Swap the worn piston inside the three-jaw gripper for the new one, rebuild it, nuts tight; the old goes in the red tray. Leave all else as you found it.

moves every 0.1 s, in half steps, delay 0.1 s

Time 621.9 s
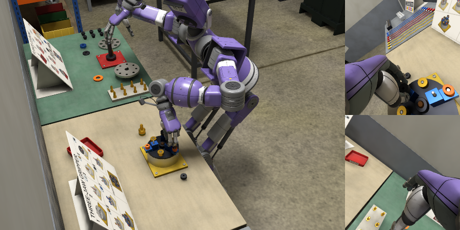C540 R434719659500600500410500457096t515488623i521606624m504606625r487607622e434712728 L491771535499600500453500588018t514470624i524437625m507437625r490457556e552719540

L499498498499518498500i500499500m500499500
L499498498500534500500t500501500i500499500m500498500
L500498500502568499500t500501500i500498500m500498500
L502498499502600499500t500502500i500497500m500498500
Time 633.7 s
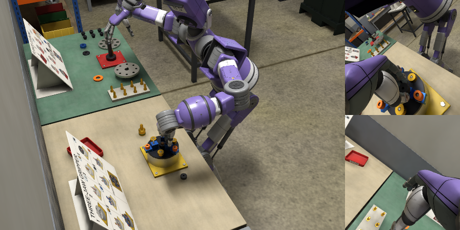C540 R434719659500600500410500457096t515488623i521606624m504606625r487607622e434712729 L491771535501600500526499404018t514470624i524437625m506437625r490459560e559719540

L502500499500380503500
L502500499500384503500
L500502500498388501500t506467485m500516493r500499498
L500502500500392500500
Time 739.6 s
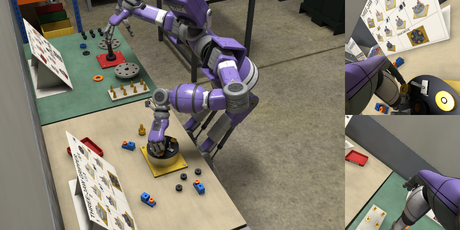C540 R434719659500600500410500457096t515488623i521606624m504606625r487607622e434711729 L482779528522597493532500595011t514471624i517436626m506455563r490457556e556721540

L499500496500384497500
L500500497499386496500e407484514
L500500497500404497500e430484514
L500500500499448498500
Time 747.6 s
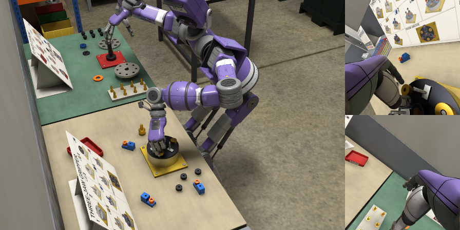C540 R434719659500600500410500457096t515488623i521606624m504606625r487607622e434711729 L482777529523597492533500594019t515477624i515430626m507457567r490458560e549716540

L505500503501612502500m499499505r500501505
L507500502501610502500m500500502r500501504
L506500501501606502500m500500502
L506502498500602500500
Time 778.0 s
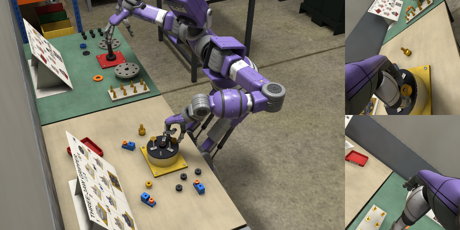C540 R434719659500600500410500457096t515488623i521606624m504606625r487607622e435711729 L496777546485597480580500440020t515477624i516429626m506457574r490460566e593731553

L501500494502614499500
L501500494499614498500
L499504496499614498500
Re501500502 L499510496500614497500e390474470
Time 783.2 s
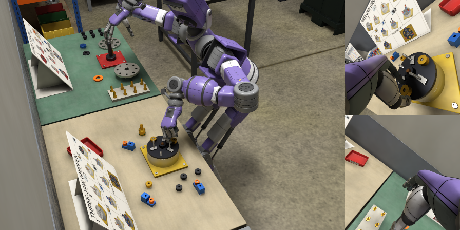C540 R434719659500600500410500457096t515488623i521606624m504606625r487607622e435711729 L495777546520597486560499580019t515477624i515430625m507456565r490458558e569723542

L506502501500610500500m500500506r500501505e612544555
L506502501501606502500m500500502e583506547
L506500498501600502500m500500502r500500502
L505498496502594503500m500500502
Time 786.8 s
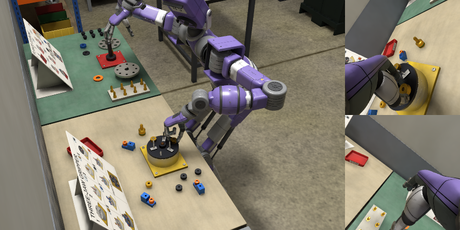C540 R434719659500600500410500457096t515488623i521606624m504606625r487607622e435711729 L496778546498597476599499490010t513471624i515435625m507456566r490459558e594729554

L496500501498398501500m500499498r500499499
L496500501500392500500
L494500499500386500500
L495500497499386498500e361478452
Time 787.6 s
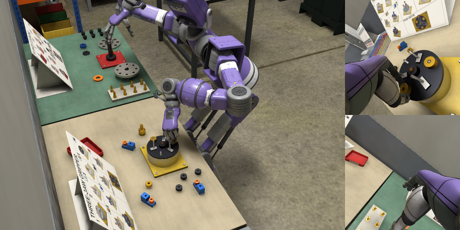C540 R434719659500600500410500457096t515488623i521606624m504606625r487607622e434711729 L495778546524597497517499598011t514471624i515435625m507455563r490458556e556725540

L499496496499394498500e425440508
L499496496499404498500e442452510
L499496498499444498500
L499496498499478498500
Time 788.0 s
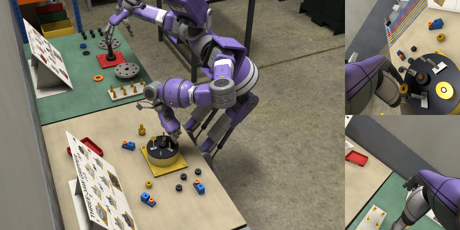C540 R434719659500600500410500457096t515488623i521606624m504606625r487607622e434711729 L495778546521597513449500586011t515471624i515435625m507455563r490458556e542715540

hold
hold
L497496500500504500500t502488497i502511497
L497494500500510500500t500498500i500502500
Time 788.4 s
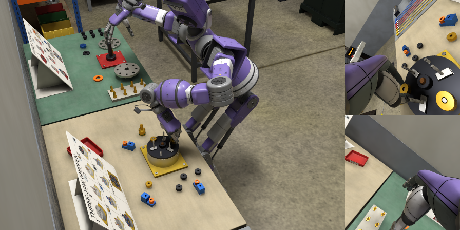C540 R434719659500600500410500457096t515488623i521606624m504606625r487607622e434711729 L495778546520597514441500581011t515471624i515435625m507455563r490458556e540714541

L497492500500518500500t500501500i500499500
L497492500500532500500t500502500i500499500
L500494503500564500500t500502500i500499500
L501498504500596500500t500503500i500498500e556502497
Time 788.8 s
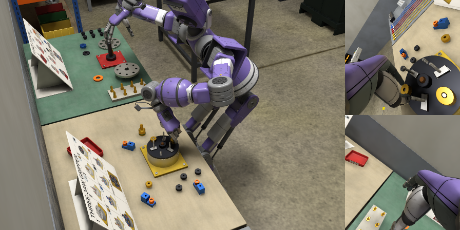C540 R434719659500600500410500457096t515488623i521606624m504606625r487607622e434711729 L495777545522597512452500588014t515473624i515433625m507455563r490458556e542714540

L502500506500614500500t500503500i500497500
L501502507500616500500t500503500m500501505r500501504
L502502506500616500500i500498500m500502507r500501505
L504502505501614502500m499502507r500501505
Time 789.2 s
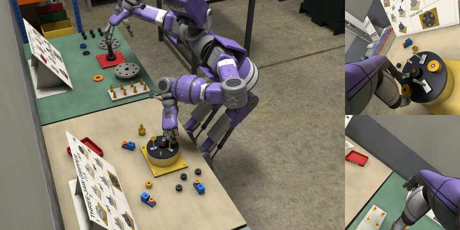C540 R434719659500600500410500457096t515488623i521606624m504606625r487607622e434711729 L495777546524597494525500597018t515476624i515430625m507456564r490458557e557717540

L505502503501616502500m499500506r500501505
L507502502500614500500m500499504r500501505e633568553
L506506501500610500500m500499503
L507510499501602502500e583508547
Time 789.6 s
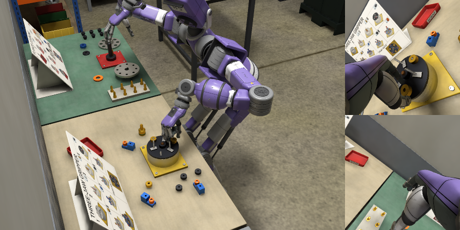C540 R434719659500600500410500457096t515488623i521606624m504606625r487607622e434711729 L495777546513597478587499549019t515477624i515429625m506457572r490460564e583731547

L503508498502572503500
hold
L499500498501508502500
hold
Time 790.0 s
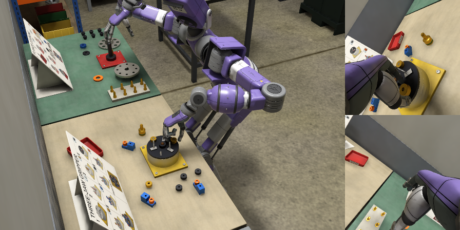C540 R434719659500600500410500457096t515488623i521606624m504606625r487607622e434711729 L495778546500597475600500500019t515477624i515429625m506457573r490460566e594732554

hold
L500500500500496500500t500499500i500501500
L500500500500494500500t500495500i500505500
L500500500500494500500
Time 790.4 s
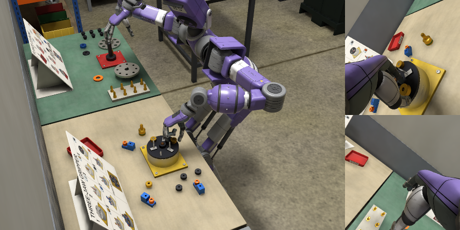C540 R434719659500600500410500457096t515488623i521606624m504606625r487607622e434711729 L496778546500597475600500500019t515477624i515429625m506457573r490460566e594732554

L500500500500492500500t500496500i500505500
L498500501500486500500t500501500i500505500
L498502501502478499500t501500500i500502500
L498502501502450499500t501491498i501508498r500500499
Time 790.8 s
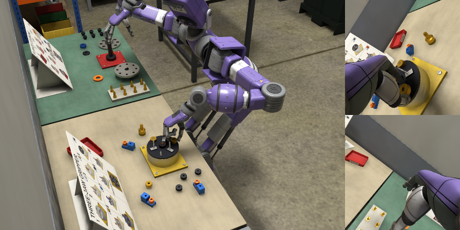C540 R434719659500600500410500457096t515488623i521606624m504606625r487607622e434711729 L495778546501597475600500507013t514473624i515434626m506457573r490460566e593731553

L497500500500418500500t502483496i503516495m500500497r500500497
L496500498500398500500t502479493i504521492
L495500497500386500500t502481494i503521492m500500497r500500497
L495498497499384498500t502480493i502522492m500500497r500500497e359468450
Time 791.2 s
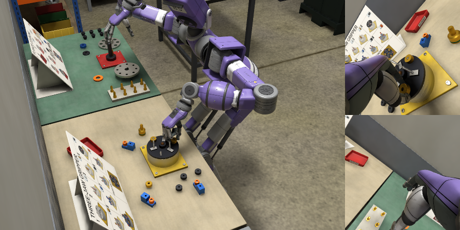C540 R434719659500600500410500457096t515488623i521606624m504606625r487607622e434711729 L495779546513597480584500554010t515471624i516435625m506457571r490460564e582729547

L496498495499382498500m500500497
L498496494499384498500m500500497r500500497e373472480
Re500502500 L499498496500382497500e388466494
L501496494499382496500i504521493m500500497r500499497e404448504
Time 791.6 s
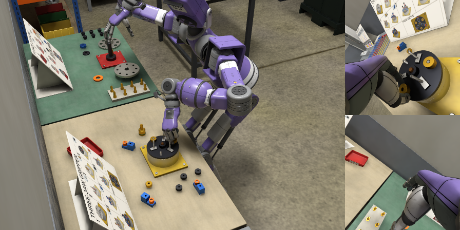C540 R434719659500600500410500457096t515488623i521606624m504606625r487607622e434711729 L495778546523597497517499598010t515471624i515435625m506457568r490460560e556723540

L502496496499384496500e423446509
L503496498499416498500
L502496499500460500500t502480494m500499498r500499498
L502498499500492500500
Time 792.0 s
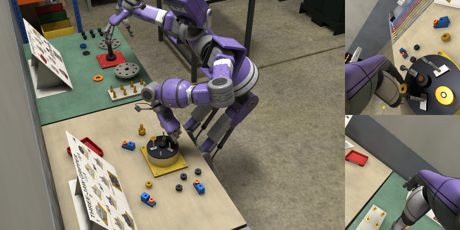C540 R433719659500600500410500457096t515488623i521606624m504606625r487607622e434711729 L495778546521597514445500583010t515471624i516435625m506457565r490459558e541715540

L500500500
Lm500499499r499499499
Le498494501
L500492500
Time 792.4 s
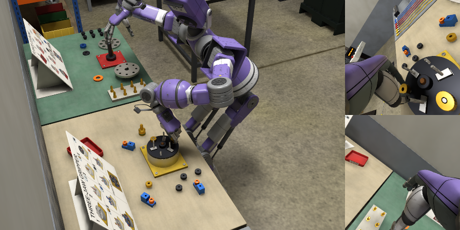C540 R434719659500600500410500457096t515488623i521606624m504606625r487607622e434711729 L495778546520597514442500581011t515471624i517435625m506455563r490458556e541715540

L500478500e501476504
L500464497e501466507
L499452493e505456509
L495446468e507460509
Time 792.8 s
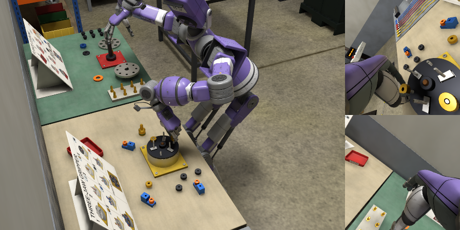C540 R434719659500600500410500457096t515488623i521606624m504606625r487607622e434711729 L495774545520597514442500581011t515471624i517435625m506455563r489457555e541710541

L487444431e505466509
L479458399e500490503
L476482382t503479493e486510498
L476504376e476514499
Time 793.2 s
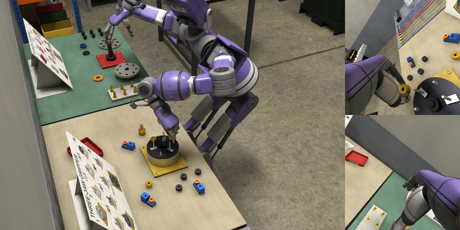C540 R434719659500600500410500457096t515488623i521606624m504606625r487607622e434711729 L493763533520597515442500581011t515471624i517436625m506455563r489457555e542704543

L475516375
L475540385
L475568400
L483596427
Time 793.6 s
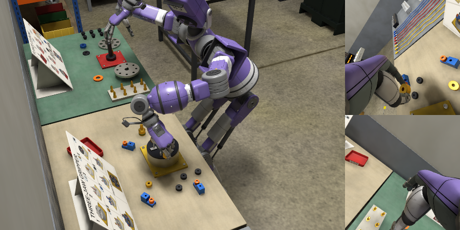C540 R434719659500600500410500457096t515488623i521606624m504606625r487607622e434711729 L488766508520597516441499581011t516471624i517435625m506455563r489457555e535708543

L490616449
L497614474
L500596490
L502566499
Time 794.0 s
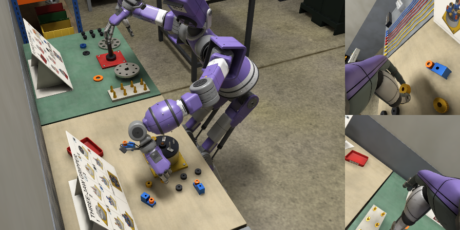C540 R434719659500600500410500457096t515488623i521606624m504606625r487607622e434711729 L486787497521597515441500581011t516471624i517435625m506455563r489457555e526719543

L500542503
L498518501
L498506501
hold
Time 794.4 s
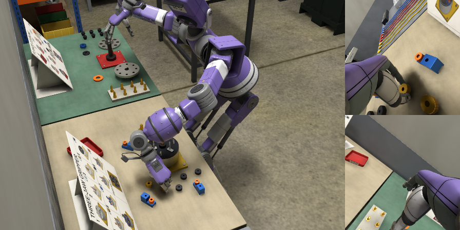C540 R434719659500600500410500457096t515488623i521606624m504606625r487607622e434711729 L486797497520597514442500581011t516471624i517436625m506455563r489457555e524723543

Lt504479493
Lt504481494i502519494
Lt501491498i500509498
Lt499500500i500499500
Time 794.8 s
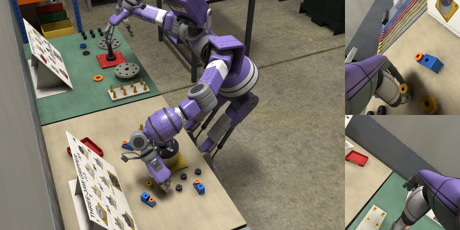C540 R434719659500600500410500457096t515488623i521606624m504606625r487607622e434711729 L486797497520597514442500581011t516471624i516435625m506455563r489457555e524723543

Lt499501500
Lt500502500i501499500
Lt500502500i501499500
Lt500504500i501497500
Lt499504500i499495500m500501505r500502505
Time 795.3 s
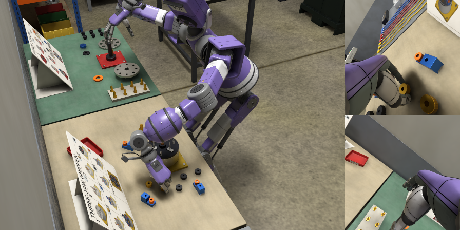C540 R434719659500600500410500457096t515488623i521606624m504606625r487607622e434711729 L486797497520597514442500581015t516474624i517433626m506455563r489457555e524723543

Li499497500m500501506r500501505
Lm500500506r501501505
Lt500501500i499500500m500500506r501501506
L500498500m500501505
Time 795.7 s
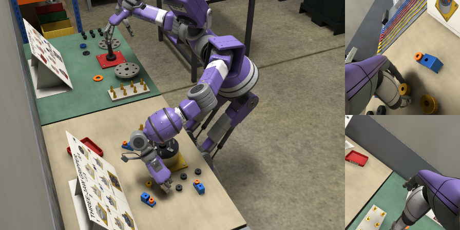C540 R434719659500600500410500457096t515488623i521606624m504606625r487607622e434711729 L486797497520597514442500581020t515477624i516429626m506456569r490459561e524723543

L500496500m500501504r500501504
L500486500
L500474500500502500500
L501458504500526500500
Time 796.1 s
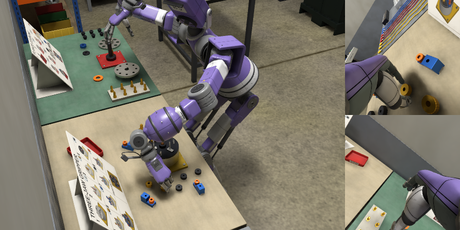C540 R434719659500600500410500457096t515488623i521606624m504606625r487607622e434711729 L485795497520597514442500581020t515478624i515429626m506457574r490460566e524723543

L501440507500560500500e579476481
L501430512500590500500e608476482
L498428517500606500500
L495434527500614500500
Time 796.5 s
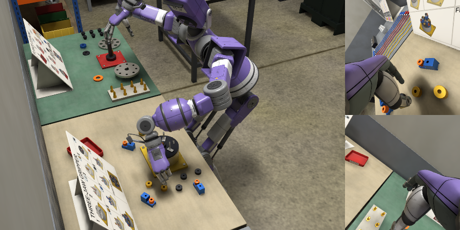C540 R434719659500600500410500457096t515488623i521606624m504606625r487607622e434711729 L486783498524597503485500599020t515478624i515429626m506457574r490460566e538718540

L495440532503616500500
L494446538502618499500
L495454542500616500500
L493464549501618502500
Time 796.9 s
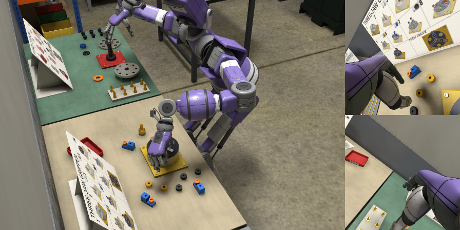C540 R434719659500600500410500457096t515488623i521606624m504606625r487607622e434711729 L484771504520597484562500578020t515478624i515429626m506457574r490460566e563720541

L492472552503616500500
L491482553503614500500
L491490553503614500500
L492496552503612500500
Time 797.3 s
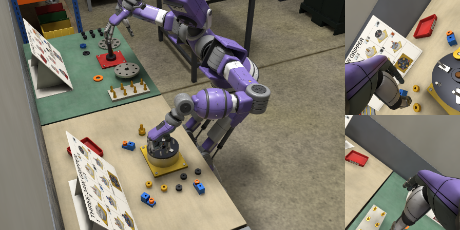C540 R434719659500600500410500457096t515488623i521606624m504606625r487607622e434711729 L482765515502597474600500507020t515478624i515429626m506457574r490460566e576726544

L492498552503614500500
L489500554504614499500
L488502555504614499500
L486502560504616499500
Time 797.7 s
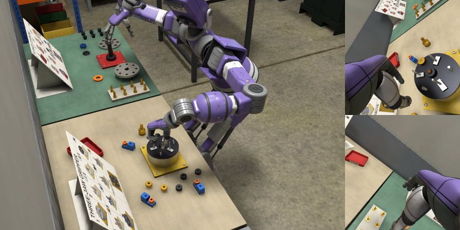C540 R434719659500600500410500457096t515488623i521606624m504606625r487607622e434711729 L480765526484597480574499433020t515478624i515429626m506457574r490460566e573724543

L485504562504618499500e405468486
L483506566503616498500
L482508570502616499500
L483528566500598497500
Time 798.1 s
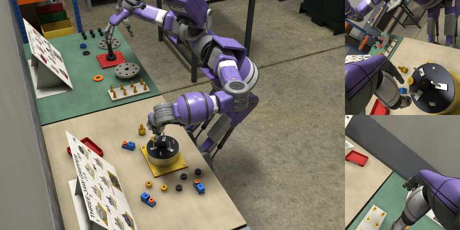C540 R434719659500600500410500457096t515488623i521606624m504606625r487607622e434711729 L477765539474597499501499400020t515478624i515429626m506457574r490460566e556719540

L489552547502568496500e431502503
L494558525503538498500e458508502
L497546510502516499500e478510502
L497532502
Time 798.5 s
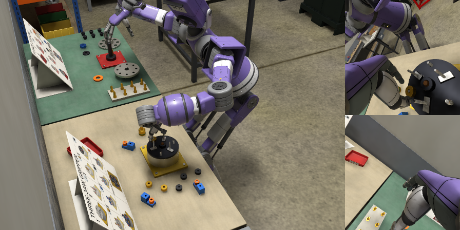C540 R434719659500600500410500457096t515488623i521606624m504606625r487607622e434711729 L474775548477597511458500409020t515478624i515429626m506457574r490460566e541719540

L500524503
L500516503
L500508500
hold
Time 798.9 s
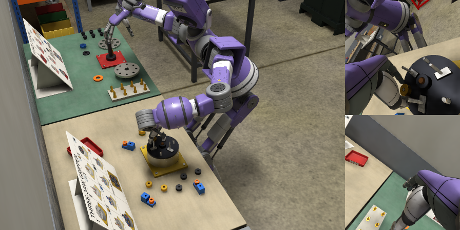C540 R434719659500600500410500457096t515488623i521606624m504606625r487607622e434711729 L474779549478597511458500409020t515478624i515429626m506457574r490460566e540721540

hold
Li500502500
Lt500495500i500506500
L500500500500498500500i500506500
L500500497500496500500i500506500
L500500497500496500500t500496500i500507500
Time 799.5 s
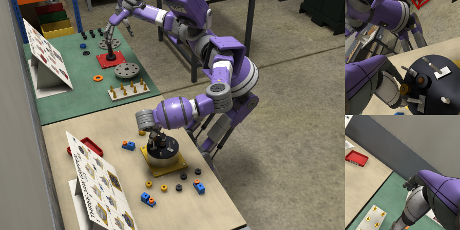C540 R434719659500600500410500457096t515488623i521606624m504606625r487607622e434711729 L474779549478597510458500409015t515474624i515433626m506457574r490460566e540721540

L502500499500492500500t500496499i500507498
L500500500500484500500t501487496i502516494m500500498r500499498
L500500500500476500500t502478492i504524490m500500497r500500497
L500500500500464500500t503476492i505525490m500500497
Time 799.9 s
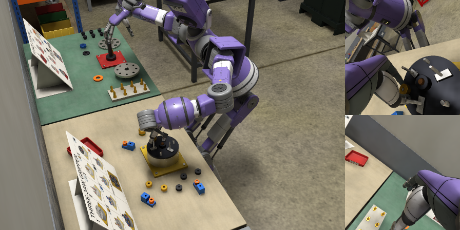C540 R434719659500600500410500457096t515488623i521606624m504606625r487607622e434711729 L474779548477597509464500407012t515472624i515435626m507457574r490460565e542721540

L500498500498432501500i504525490m500500497r500500497
L501498502498398501500m500500497r500500497e604508503
L501498502501384502500m500500497
L498500501501382502500t504477492m500500497r500500497
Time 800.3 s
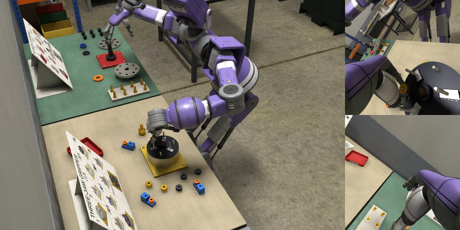C540 R434719659500600500410500457096t515488623i521606624m504606625r487607622e434711729 L474780548476597497508499400010t514471624i515436625m507456570r490460561e555722539

L498498501501392502500
L498498501500402503500m500500497r500499497
L498498501500410503500
L497498500498412501500m500500497
